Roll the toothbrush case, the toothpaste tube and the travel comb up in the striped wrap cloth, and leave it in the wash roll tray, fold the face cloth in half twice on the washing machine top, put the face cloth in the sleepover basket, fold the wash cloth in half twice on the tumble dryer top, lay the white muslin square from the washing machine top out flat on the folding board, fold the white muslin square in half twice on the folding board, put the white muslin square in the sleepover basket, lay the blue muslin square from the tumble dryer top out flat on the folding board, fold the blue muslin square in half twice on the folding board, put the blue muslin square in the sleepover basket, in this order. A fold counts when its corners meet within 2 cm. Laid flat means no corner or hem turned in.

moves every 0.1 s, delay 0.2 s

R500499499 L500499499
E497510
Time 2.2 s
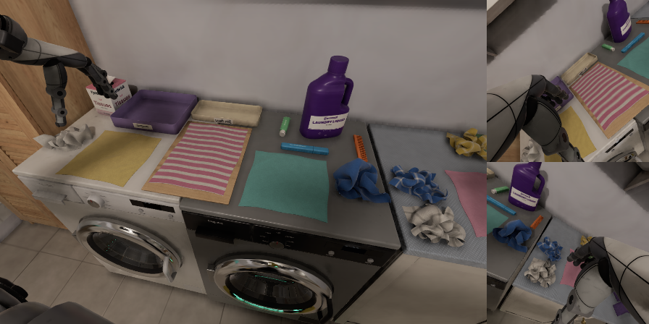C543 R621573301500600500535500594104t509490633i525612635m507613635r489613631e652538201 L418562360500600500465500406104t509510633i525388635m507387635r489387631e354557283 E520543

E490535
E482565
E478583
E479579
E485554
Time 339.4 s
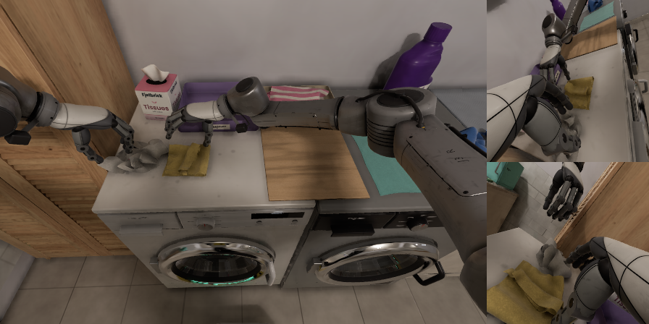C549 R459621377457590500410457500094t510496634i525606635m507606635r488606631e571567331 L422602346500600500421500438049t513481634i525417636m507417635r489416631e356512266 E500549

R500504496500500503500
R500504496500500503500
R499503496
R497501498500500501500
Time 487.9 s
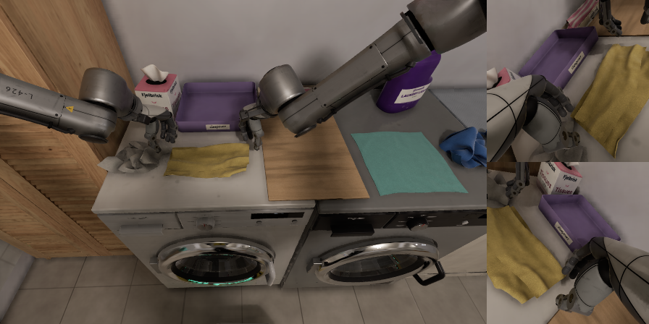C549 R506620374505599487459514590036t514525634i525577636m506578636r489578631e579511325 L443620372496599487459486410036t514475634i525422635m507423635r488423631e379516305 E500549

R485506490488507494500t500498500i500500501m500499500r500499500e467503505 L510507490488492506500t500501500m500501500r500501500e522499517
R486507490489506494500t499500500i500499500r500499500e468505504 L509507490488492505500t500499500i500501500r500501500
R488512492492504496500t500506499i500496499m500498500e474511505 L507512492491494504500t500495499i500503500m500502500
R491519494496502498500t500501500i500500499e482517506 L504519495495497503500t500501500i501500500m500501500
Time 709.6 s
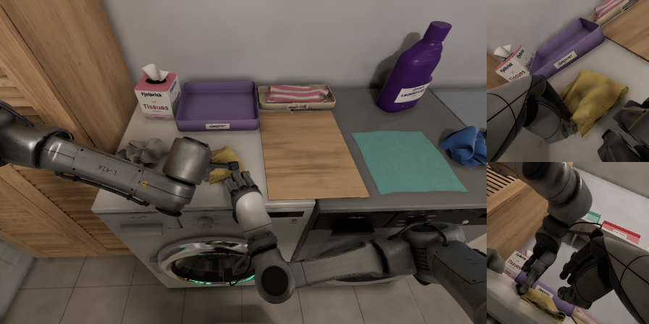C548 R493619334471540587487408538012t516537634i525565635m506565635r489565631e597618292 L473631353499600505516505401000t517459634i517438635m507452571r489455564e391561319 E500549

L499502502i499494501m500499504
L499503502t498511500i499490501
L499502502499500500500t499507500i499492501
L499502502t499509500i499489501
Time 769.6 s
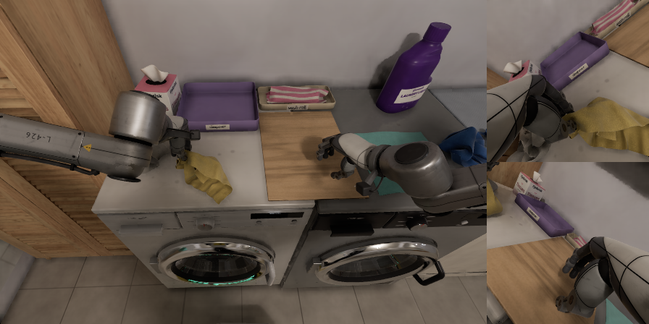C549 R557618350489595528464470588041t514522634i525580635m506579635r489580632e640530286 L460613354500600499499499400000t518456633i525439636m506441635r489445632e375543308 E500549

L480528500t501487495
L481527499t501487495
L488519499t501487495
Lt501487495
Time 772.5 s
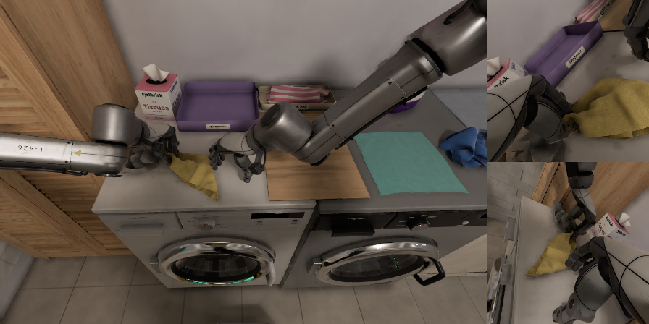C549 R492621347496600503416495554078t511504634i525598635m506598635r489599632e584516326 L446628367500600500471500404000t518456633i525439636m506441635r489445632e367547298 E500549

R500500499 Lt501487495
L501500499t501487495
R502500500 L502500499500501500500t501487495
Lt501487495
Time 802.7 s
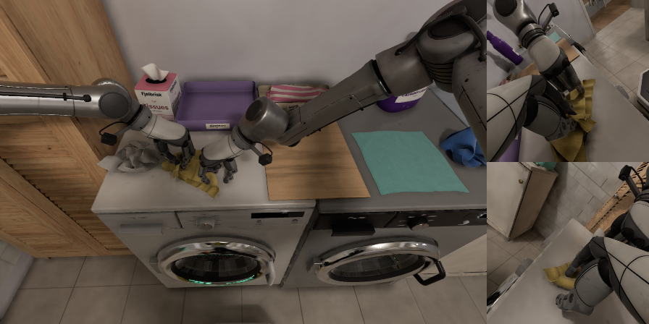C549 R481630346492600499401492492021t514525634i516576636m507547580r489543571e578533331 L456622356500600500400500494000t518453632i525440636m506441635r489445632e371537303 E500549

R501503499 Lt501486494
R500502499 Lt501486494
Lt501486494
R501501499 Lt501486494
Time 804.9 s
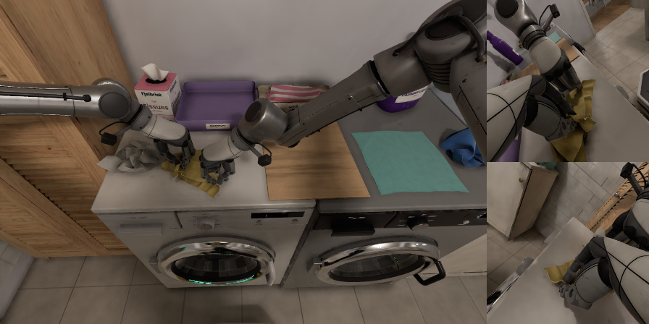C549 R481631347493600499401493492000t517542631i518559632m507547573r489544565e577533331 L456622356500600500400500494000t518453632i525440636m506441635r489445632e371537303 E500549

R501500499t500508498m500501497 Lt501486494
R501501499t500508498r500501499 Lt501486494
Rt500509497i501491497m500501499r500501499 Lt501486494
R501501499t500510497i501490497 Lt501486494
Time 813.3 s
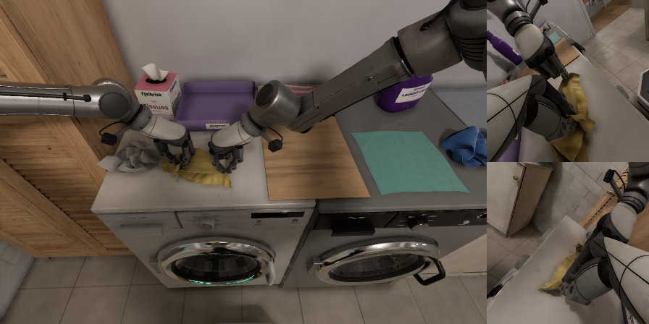C549 R488622350495600500400495497000t517543633i518558635m507548568r489546560e581523328 L456622356500600500400500494000t518453632i525440636m506441635r489445632e371537303 E500549

R505464506500503501500t501513495 L505463497t501486494
R504464507t501513495 L504463500t501486494e503483499
R503464506500502500500t501513495 L504464502t501486494
R503463506t501513495 L503463503499499500500t501486494
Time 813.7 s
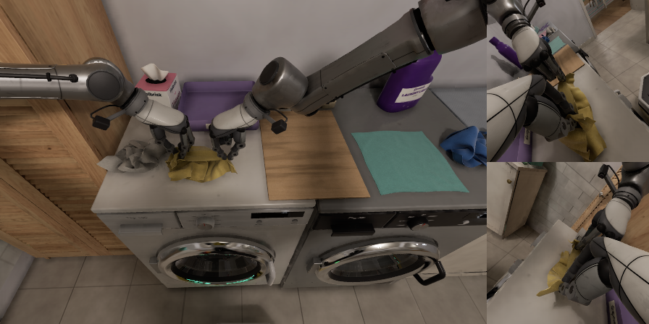C549 R490609353495600500400495501000t517543633i518558635m507548568r489546560e583513325 L457609355500600500400500494000t518453632i525440636m506441635r489445632e370531301 E500549

R502463505500502500500t501514495 L503463502t501486494
R502463505t501514495 L502463503500499500500t501486494
R502464504500501500500t501514495 L502464504500499500500t501486494e504486500
R502464504500501500500t501514495 L502464504500498500500t501486494e505485500
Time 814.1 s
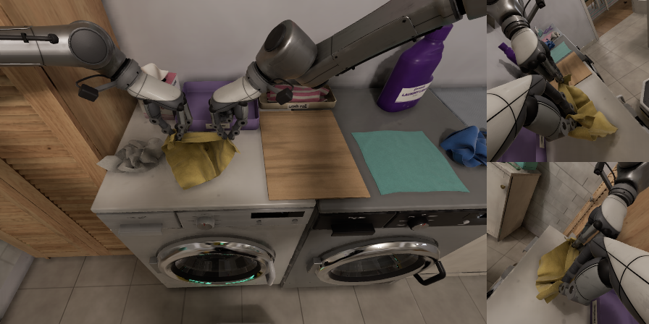C549 R490594356495600501400494504000t517543633i518558635m507548568r489546560e584502320 L458594357500600500400500493000t518453632i525440636m506441635r489445632e370524299 E500549

R503464504500501500500t501514495 L502465503t501486494e505486500
R503464504500501500500t501514495 L503464502t501486494
R502463504500501500500t501514495 L503464503500499500500t501486494
R502463504500502500500t501514495 L502464503t501486494
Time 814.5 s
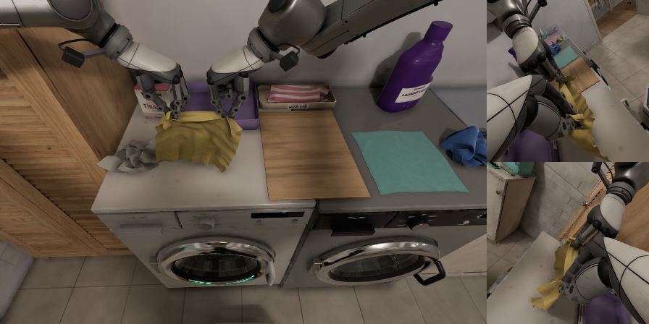C549 R491579358494600501400494506000t517543633i518558635m507548568r489546560e584493315 L459579359500600500400500491000t518453632i525440636m506441635r489445632e371518298 E500549

R503465503t501514495 L502466503500499501500t501486494
R503477501t501514495 L502477501500499501500t501486494
R502491500t501514495 L502490500t501486494
R501499500t501514495 Lt501486494
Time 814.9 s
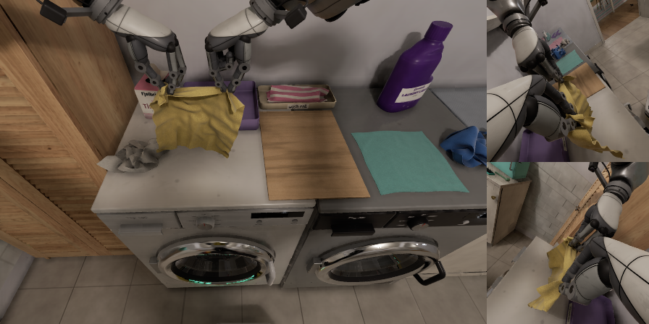C549 R492564360494600501400494508000t517543633i518558635m507548568r489546560e583485310 L459564360500600500401500489000t518453632i525440636m506441635r489445632e373513298 E500549

Rt501514495 Lt501486494
Rt501514495 Lt501486494
Rt501514495 Lt501486494
Rt501514495 L501499497t501486494
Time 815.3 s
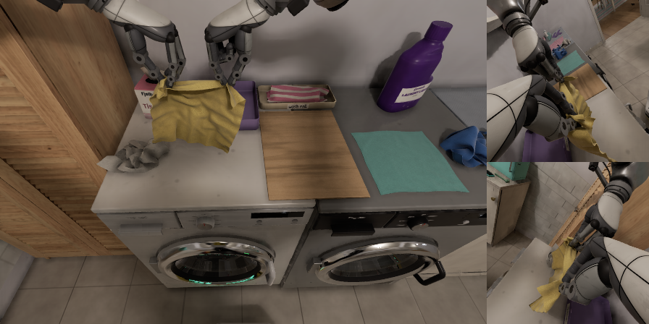C549 R492562361494600501400494508000t517544633i518559635m507548568r489546560e583484309 L460562361500600500401500489000t518453632i525440636m506441635r489445632e374512298 E500549

R501499498t501514495 Lt501486494
Rt501514495 Lt501486494
Rt501514495 Lt501486494
Rt501514495i503485494 Lt501486494
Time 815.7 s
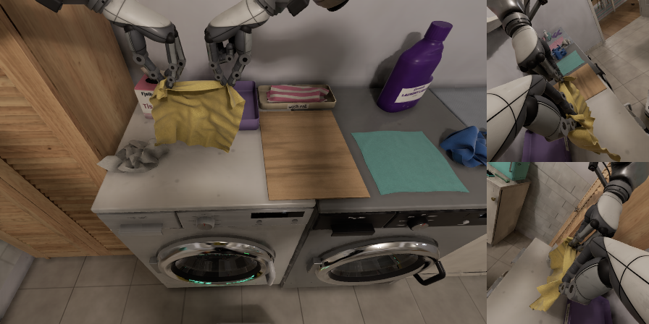C549 R492562360494600501400494508000t517544633i518559635m507548568r489546560e583484309 L460562360500600500401500489000t518453632i525440636m506441635r489445632e373512298 E500549

Rt501514495 Lt501486494
Rt501514495 L501499498t501486494
Rt501514495 Lt501486494
Rt501514495 Lt501486494
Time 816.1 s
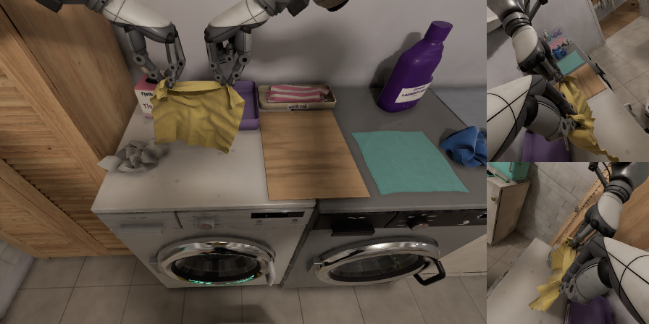C549 R492562360494600501400494508000t518544633i519559635m507548568r489546560e583484309 L460562360500600500401500489000t518453632i525440636m506441635r489445632e373512297 E500549

Rt501514495i502484494 Lt501486494
Rt501514495 Lt501486494
Rt501514495 Lt501486494
Rt501515494i501484493 Lt501486494
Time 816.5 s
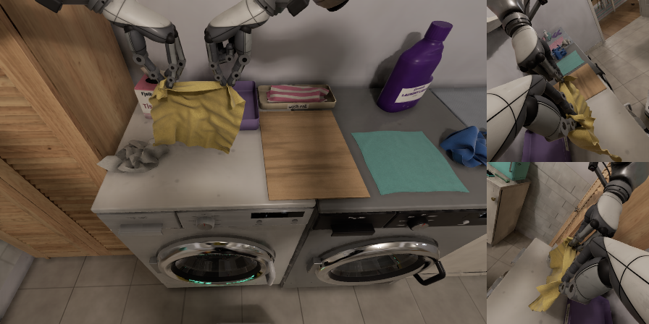C549 R492562360494600501400494508000t518544634i519559635m507548568r489546560e583484309 L460562360500600500401500489000t518453632i525440636m506441635r489445632e373512297 E500549

Rt501515494 Lt501486494
Rt501515494 Lt501486494
Rt501515494 Lt501486494
Rt501515494 Lt501486494
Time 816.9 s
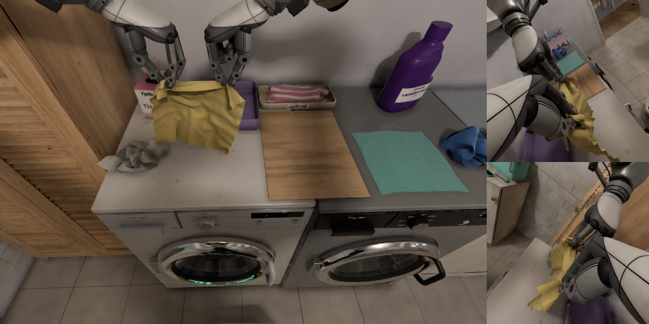C549 R492562360494600501400494508000t517543634i518558635m507548568r489546560e583484309 L460562360500600500401500489000t518453632i525440636m506441635r489445632e373512297 E500549

Rt501515494 Lt501486494
Rt501515494 Lt501486494
Rt501515494 Lt501486494
Rt501515495 Lt501486494
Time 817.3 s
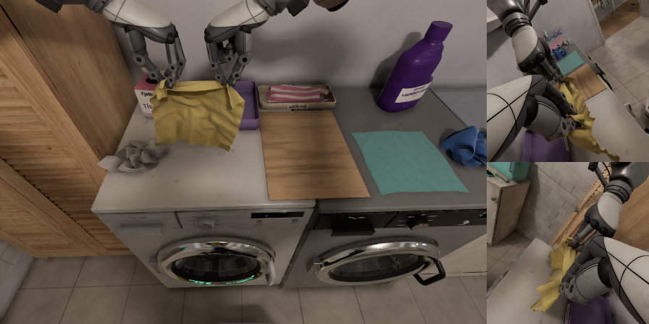C549 R492562360494600501400494508000t517543634i518558635m507548568r489546560e583484309 L460562360500600500401500489000t518453632i525440636m506441635r489445632e373512297 E500549

R502499498t501515495 Lt501486494
Rt501516494 Lt501486494
Rt501515494 Lt501486494
Rt501515494 Lt501486494
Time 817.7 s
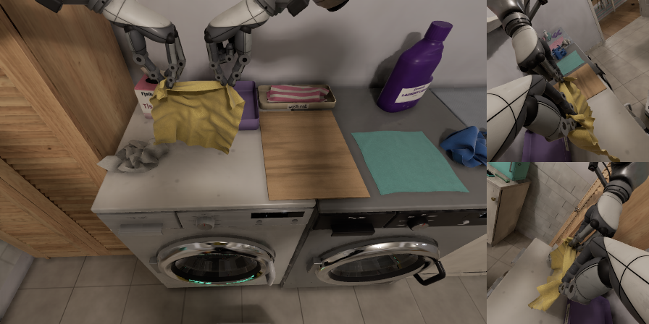C549 R492562360494600501400494508000t517543634i518558635m507548568r489546560e583484309 L460562360500600500401500489000t518453632i525440636m506441635r489445632e373512297 E500549

Rt501515494 Lt501486494
Rt501515494 Lt501486494
Rt501515494 Lt501486494
Rt501515495 Lt501486494
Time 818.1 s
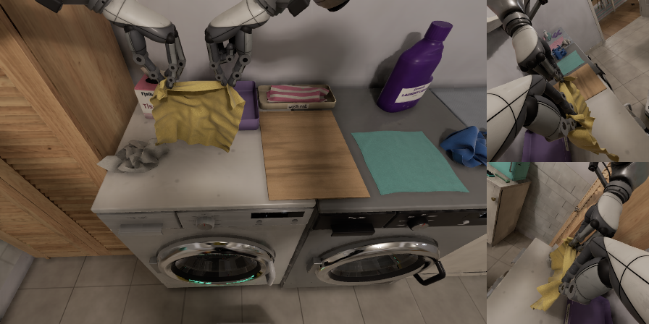C549 R492562360494600501400494508000t517543634i518558635m507548568r489546560e583484309 L460562360500600500401500489000t518453632i525440636m506441635r489445632e373512297 E500549

Rt501515495 Lt501486494
R501501490t501515494 L501501490t501486494
R502505477t501515494 L502503477t501486494e493497490
R502506467t501515494 L502505467500500500500t501486494e490496485
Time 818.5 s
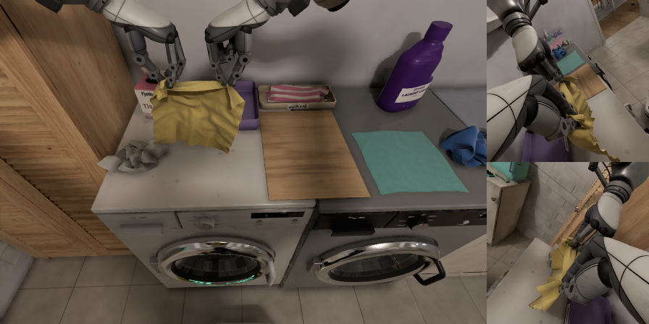C549 R492562360494600501400494508000t517543634i518558635m507548568r489546560e583484309 L460562360500600500401500489000t518453632i525440636m506441635r489445632e373512297 E500549

R502505464t501515494 L503505464t501486494e489497484
R502509467t501515494 L503509467t501486494
R502513474t501515494 L502514474t501486494
R502521484t501516495 L502522485t501486494
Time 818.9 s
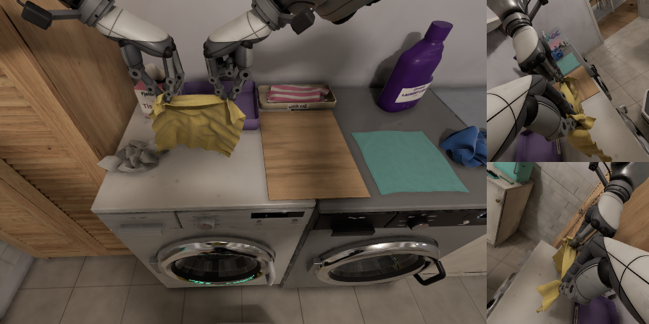C549 R492564349494600501400494508000t517543634i518558635m507548568r489546560e587481305 L460564349500600500401500488000t518453632i525440636m506441635r489445632e369511291 E500549

R502528494t501516495 L502528495t501486494
R502530505t501516494 L501529507t501486494
R501525517t501515494 L501526517t501486494
R500522524t501515494 L501523523t501486494e509511518
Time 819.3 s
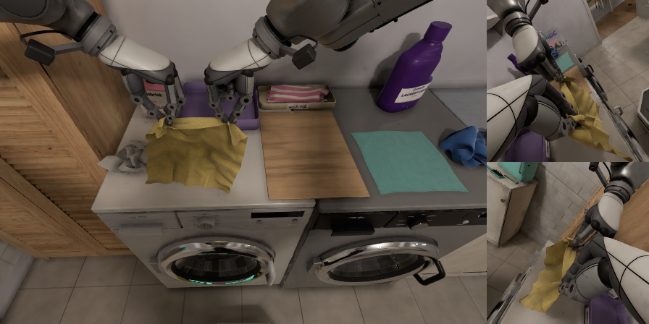C548 R493573342494600501400494508000t517543634i518558635m507548568r489546560e589484307 L461573342500600500401500489000t518453632i525440636m506441635r489445632e366513289 E500549

R501521526t501515494 L500521525t501486494e510510518
R501521525t501515494 L500520525t501486494e510511518
R501521525t501515494 L501521524t501486494
R501522524t501515494 L501522524t501486494
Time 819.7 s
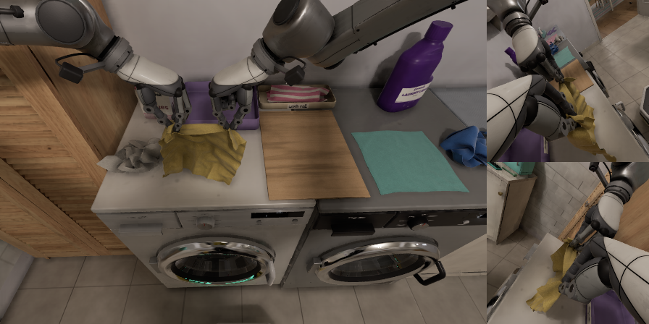C549 R493583351495600500400495507000t517543634i518558635m507548568r489546560e587493314 L461584351500600499401500489000t518453632i525440636m506441635r489445632e369518295 E500549

R502523524t501515494 L500522524t501486494
R501523523t501515494 L500521524t501486494
R501522524t501515494 L501522524t501486494
R501522523t501515494 L501523524t501486494
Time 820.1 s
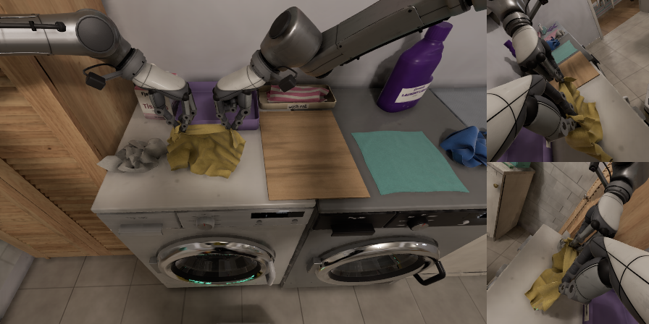C549 R493593362495600500400495507000t517543634i518558635m507548568r489546560e584503320 L461593362500600499401500489000t518453632i525440636m506441635r489445632e374524303 E500549

R501524522t501515494 L501524523t501486494e515516517
R501525521t501516494 L501524521t501486494
R501525521t501516495 L501524520t501486494
R501525520t501516495 L501525520t501486494
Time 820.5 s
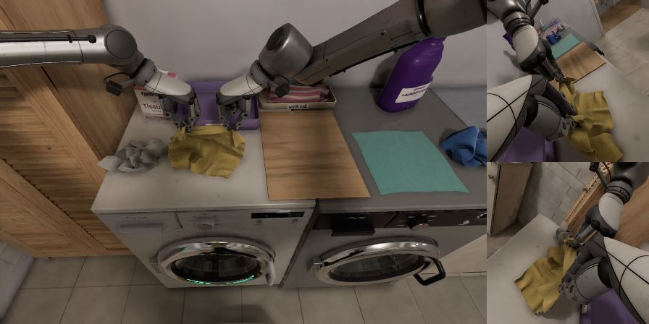C549 R493603372495600500400495507000t517543634i518558635m507548568r489546560e581513326 L461604373500600499401500489000t518453632i525440636m506441635r489445632e379531309 E500549

R501526519t501515494 L501525520t501486494
R501527518t501515494 L501527519t501486494
R500528517t501515494 L501528518t501486494e518522514
R500520512t501515494 L501520512t501486494
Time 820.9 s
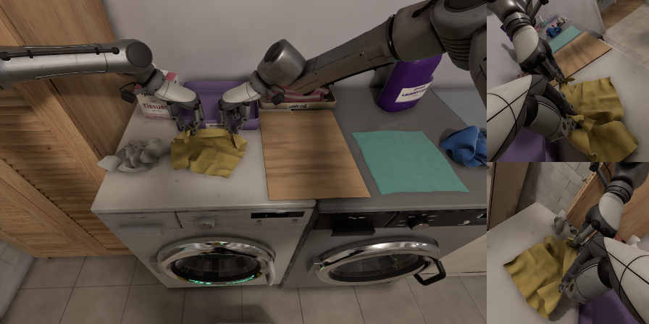C549 R493615381494600500400494507000t517544634i518559635m507548568r489546560e577525330 L461615382500600499401500489000t518453632i525440636m506441635r489445632e384539315 E500549

R501508505t501515494 L500508504t501486494
Rt501515494 L500500499t501486494
Rt501515494i503484494 Lt501486494
Rt501515494 Lt501486494
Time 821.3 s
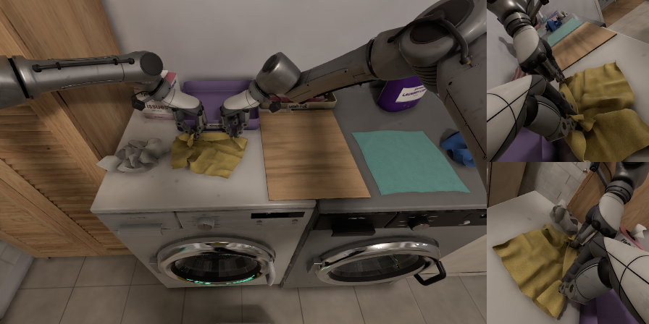C549 R493624386494600500400494507000t517543634i518558635m507548568r489546560e573534331 L461623387500600499401500489000t518453632i525440636m506441635r489445632e389545318 E500549

Rt501516494 Lt501486494
Rt501516494 Lt501486494
R501500500t501516494 L501499500t501486494
Rt501516494 Lt501486494
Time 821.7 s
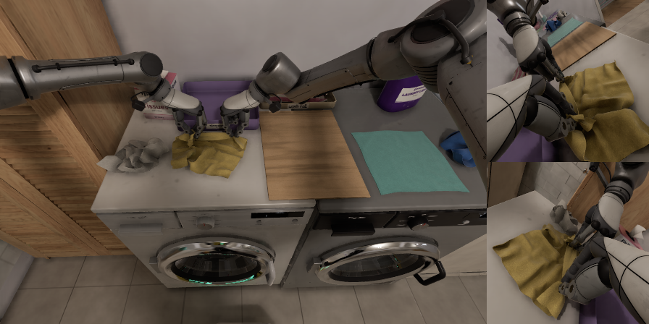C549 R493623387494600501400494508000t517543634i518558635m507548568r489546560e574534332 L461623387500600499401500489000t518453632i525440636m506441635r489445632e389545318 E500549

Rt501516494 Lt501486494
Rt501516494 Lt501486494
Rt501516494 Lt501486494
Rt501516494 Lt501486494
Rt501516494 Lt501486494
Rt501516494 Lt501486494
Rt501516494 Lt501486494
Rt501516494i502484493 Lt501486494
Rt501516494 Lt501486494
Rt502516494 Lt501486494
Rt501516494 Lt501486494
Rt501516494 Lt501486494
Rt501516494 Lt501486494
Rt501516494 Lt501486494
Rt501516494 Lt501486494
Rt501516494 Lt501486494
Rt501516494 Lt501486494
Rt501516494 Lt501486494
Rt501516494 Lt501486494
Rt501516494 Lt501486494
Rt501516494 Lt501486494
Rt501516494 Lt501486494
Rt501516494 Lt501486494
Rt501516494 Lt501486494
Rt501516494 Lt501486494
Rt501516494 Lt501486494
R501502499t501513495i502488495m500500502r500500502 L500502498t501489496i498509496m500504498r500499500
R503505499500500499500t500505498i501495498m500500504r500499506 L499505498t500498499i499505498m500501499r500496500
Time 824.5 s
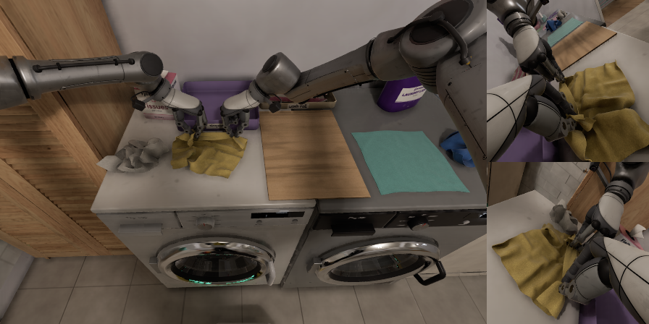C549 R493623387494600501400494508000t517543634i518558635m507548568r489546560e573534332 L461623388500600499401500489000t518453632i525440636m506441635r489445632e389546318 E500549

R504504498t499496500i499505500m500500507r500500508 L498505498t498508501i499497499m500495500r500492500
R504501499t500497501i500503501m500499509r500497508 L498502498t499507502i499500500m500498500r500494500
R505498499t499493501i499506501r500499505 L497498498t498510502i500496500m500495501r500494500
R505496499t500497500i500502500m500499504r500498503 L497495498t499505501i500498501m500498501
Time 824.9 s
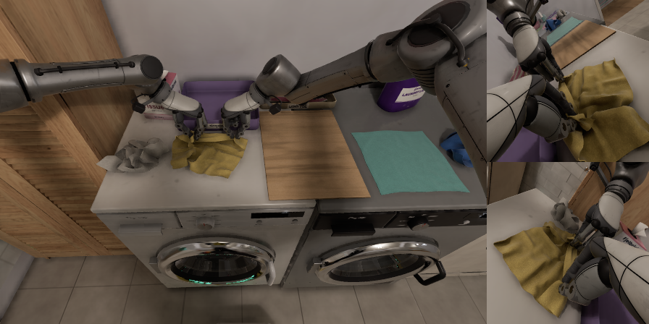C549 R494625387495600501400495507000t517542634i517560635m507548574r489546567e573535332 L460625387500600499401500489002t517457633i525439635m507439635r489440632e389547318 E500549

R504493498t499495500i499504500m500500502 L497493498t499506500i500495500m500495500r500495500
R504491498t500501500i500500499 L497491498t500500499i500499500m500500499r500499500
R504486497t499497500i499503500 L497486497t500502500i500497500m500497500r500497500
R504481496t500499500i500501500 L497481496i500499500m500499500r500499500
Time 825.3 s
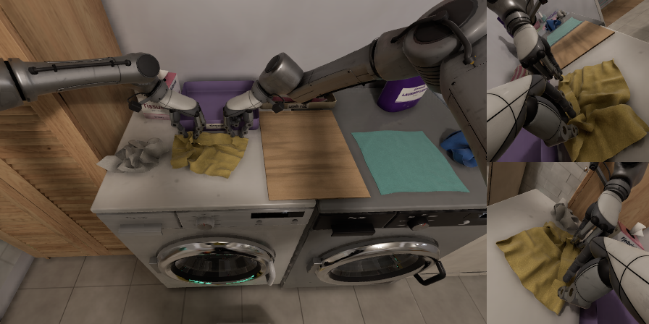C549 R495623387495600501400495508004t516536634i517565636m507547580r489543571e575534331 L459624387500600499401500489014t516465634i525435636m507434635r489434632e387546317 E500549

R504477495t499496500i499505500 L498477495t499505500i500495500m500495500r500495500e498488498
R503478494t499494500i500507500 L499477494t499507500i500493500m500493500r500493500e499488499
R502485496t499491500i500510500 L499484496t498509500i500490500m500490500r500490500e499493498
R502494498t498489500i499511500 Lt498510500i500489500m500490500r500489500e502499501
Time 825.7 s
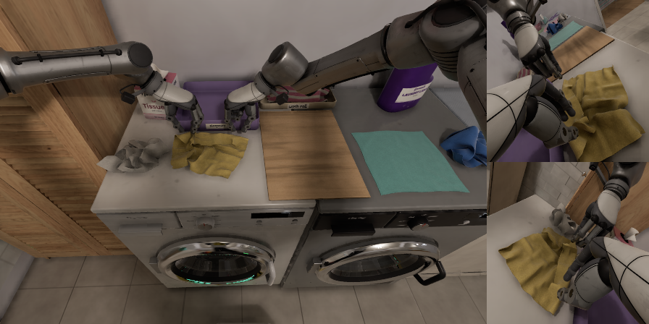C549 R496616386495600501400495508008t516534634i517567635m507547580r489543571e577528330 L457616386500600500401500489020t516467634i525431635m507431635r489431632e385542316 E500549

Rt498491500i499509500 L501499500500500499500t499508500m500492500
hold
hold
hold
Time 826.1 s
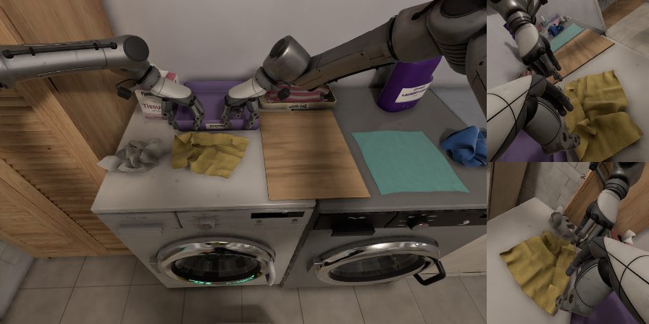C549 R497613385495600501400495508025t514522634i516580635m507547580r489543571e577525330 L457614385500600500401500489043t514478634i525420636m507419635r489419632e384540315 E500549

hold
R500499498 L501499498
R500499498 L501498498
L500498498
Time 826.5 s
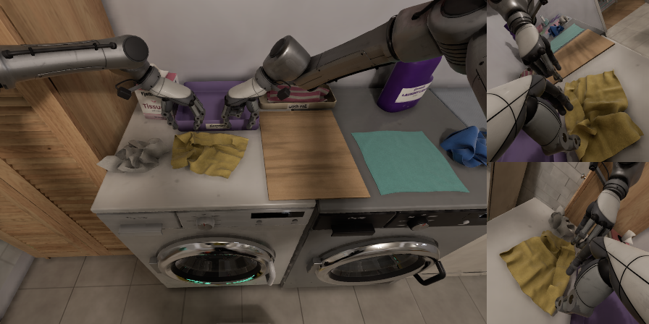C549 R497613385495600501400495508027t514521634i516581635m507547580r489543571e578525330 L457613385501600500401501489044t514479634i525419636m507418635r489418632e384540315 E500549

R501498498
hold
R501499499
R501499497500503500500t500498500i501501500 L500499497500497500500
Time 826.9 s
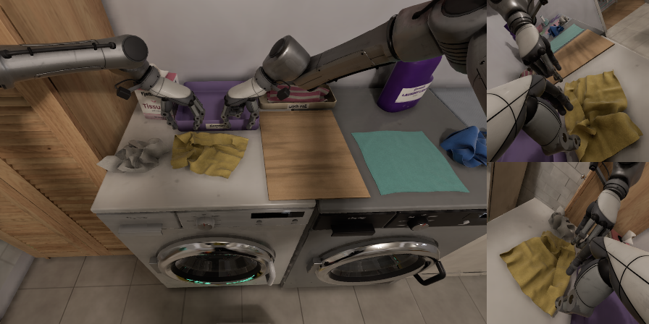C549 R497613385495600501400495508027t514521634i516581635m507547580r489543571e578525329 L457613385501600500401501489044t514479634i525419636m507418635r489418632e384540315 E500549

R502498493500510500500i501502500 L498498495500492501500
R503497489500515500500i500501500 L496497492500488501500
R504496487500517500500t500497500i500503500 L496497490500486500500
R503497487500517500500 L495496490500485500500
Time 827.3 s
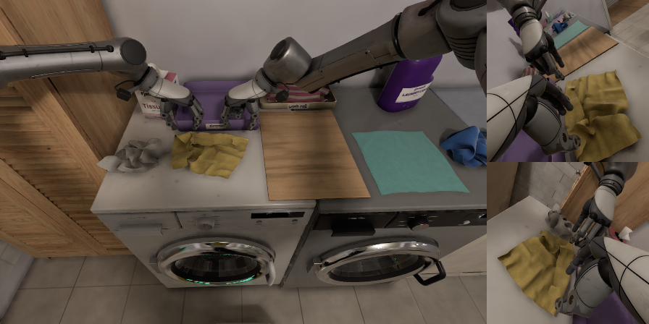C549 R497613383496600501402496517029t513519634i517582635m507547580r489543571e579523328 L456613384500600499402500481045t514479634i525419636m507418635r489418632e383538313 E500549

R503498487500517500500t499496500i500505500 L495497491500485500500
R503498488500518500500t500499500i500502500 L495497492501485501500e495485493
R503497488500518500500t500496500i500504500 L496497492501486501500e496484493
R503497487500517499500t500498500i500501500 L496497490500486500500e496487493
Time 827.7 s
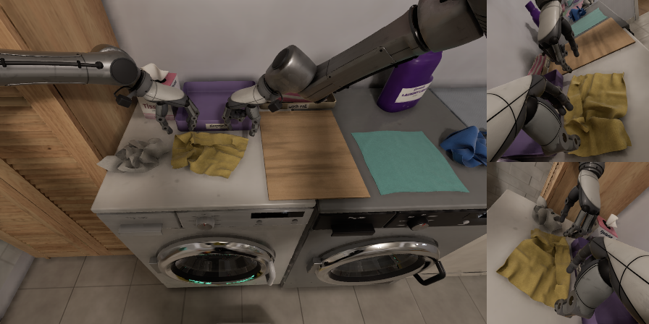C549 R498612379496600502409496541035t513516634i516586635m507547580r489543571e582515326 L454612381500600499408499460045t514479634i525419636m507418635r489418632e378533309 E500549

R503497487500517499500t499495500i500504500 L495497490500485500500
R502497488500517499500t500498500i500502500 L495497490500485500500
R503497488500517500500t499495499i500505500 L496497491500486500500
R503498488500517500500t500498499i500502500 L496499491500486500500
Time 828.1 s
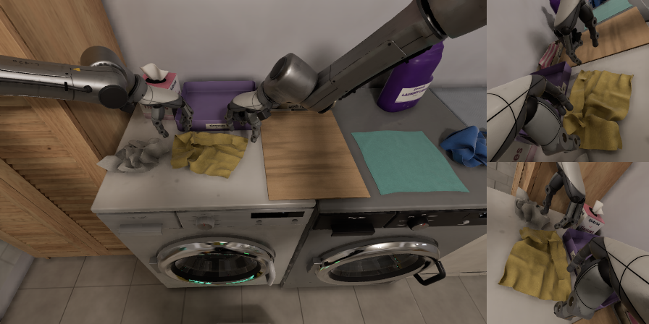C549 R499611374497600502423496563040t512512634i516589635m507547580r489543571e580507324 L451611378499600499419499441045t514479634i525419636m507418635r489418632e375526305 E500549

R502501488500517499500t499496500i500504500 L495500492500485500500
R501503489500517499500 L495501493500485500500
R500503489500517500500t499496500i500504500 L495502493500485500500
R500504489500518500500t500498500e486499502 L495503493501486500500
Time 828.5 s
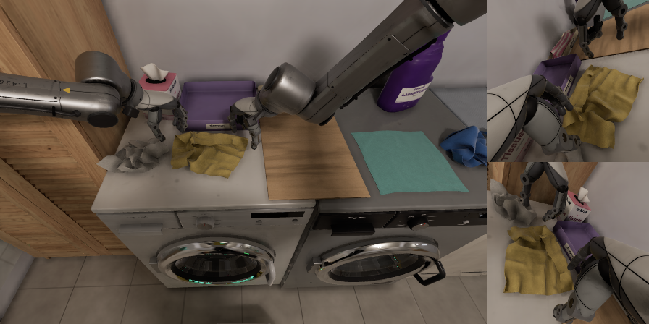C549 R500611370498600503441497581046t512508634i516593635m507547580r489543571e574500322 L449611374499600499433499425045t514479634i525419636m507418635r489418632e371528301 E500549

R501504489501518499500t500496500i500504500e489504504 L496502493501486500500
R501505488501517499500e491507505 L496502493500485500500
R501505488500517499500t500496500i500503500e492510506 L495502493500485500500
R501505488500517499500i500502500e493512506 L495503493500486500500
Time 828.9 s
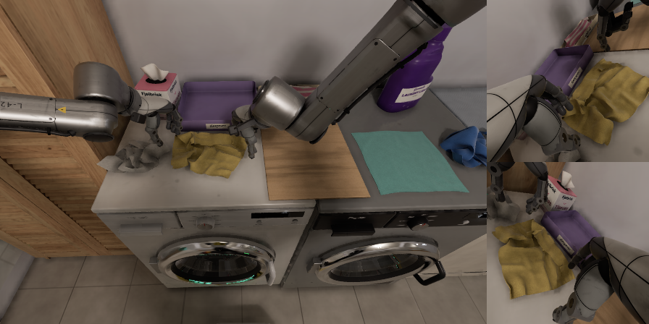C549 R500613365499600503464496593052t511505634i516598635m507547580r489543571e570499322 L447612372500600499451499413045t514479634i525419636m507418635r489418632e368533298 E500549

R500505488500517500500t500497500i500503500e493513507 L495502494500486500500
R500505488500517500500e495516508 L495503493500486500500
R500505489500517500500t500497500i500503500e494517508 L495502493500485501500
R501504491500515499500e494516507 L497502494500488501500
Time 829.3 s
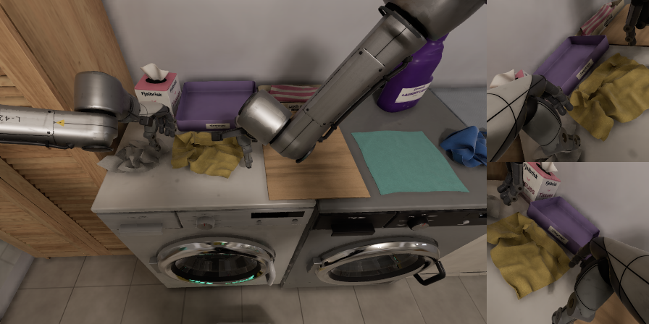C549 R500616361499600503489497599057t510501634i516601635m507547580r489543571e567503324 L444614370500600499471499404045t514479634i525419636m507418635r489418632e366536297 E500549

R500501494 L499500497500494500500
R500500497 L500499498500498500500
R501500499501500500500
R501499499
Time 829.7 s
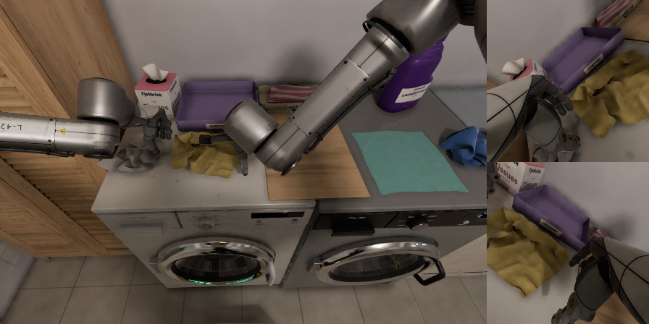C549 R500617358501600503505497600061t510499634i516604635m507547580r489543571e566508327 L442615368500600499484499401045t514479634i525419636m507418635r489418632e366538296 E500549

hold
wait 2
R501500500
hold
hold
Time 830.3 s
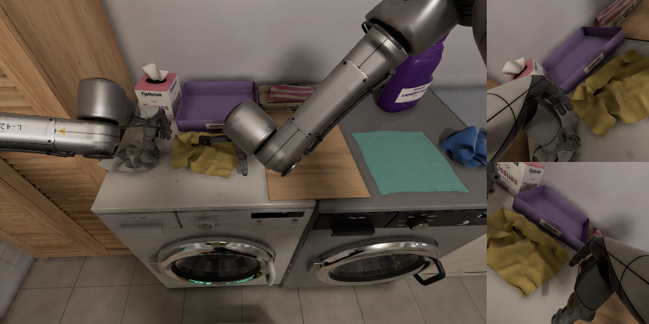C549 R500617358501600504505496600061t510499634i516604635m507547580r489543571e566509327 L442614368500600499485499401045t514479634i525419636m507418635r489418632e366538297 E500549

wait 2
Rt500498500i502502500m499500508r500500503 L501499499
Rt499495500i505505500m498505528r500499520
Rt499493500i507508500m498533549r498522550
Rt499494499i506506499m501556543r499558555
Ri502500500m502558524r499563536
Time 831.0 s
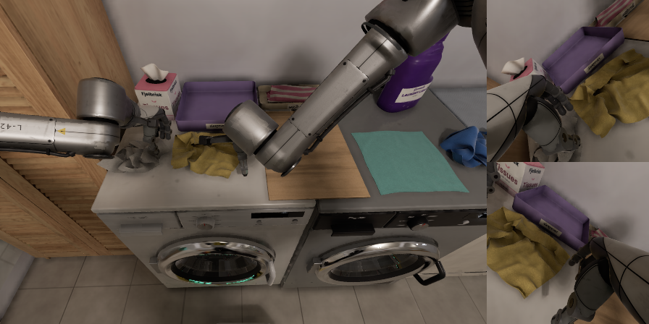C549 R500617358501600504505496600064t510496634i519606635m505547592r489542578e566509327 L442614368500600499485499401045t514479634i525419636m507418635r489418632e366538297 E500549

Ri501500500m500529505r501546508
Rm500515500r501520498
Rr501509498
R499499499500501500500t500502501i500496501m499500500r500499499 L500499499
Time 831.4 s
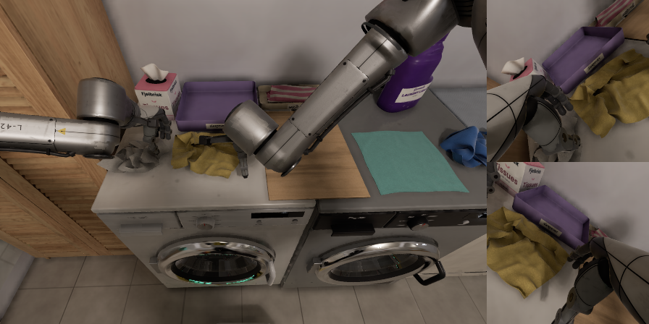C549 R500617358501600504505496600103t509490633i525612635m507606635r488605633e566509327 L442615368500600499485499401045t514479634i525419636m507418635r489418632e366538297 E500549

R496501500500503500500t500504501m500498500 L498498500500502500500
R494503500500504500500t500509502i500495501m500497500r500493500 L496497500500503500500m500501500
R492504500500505500500t500502500i500498500m500498500r500498500 L495496500500503500500
R492503500500505501500t501503500i500495500m500495500r500496500 L495496500500503500500
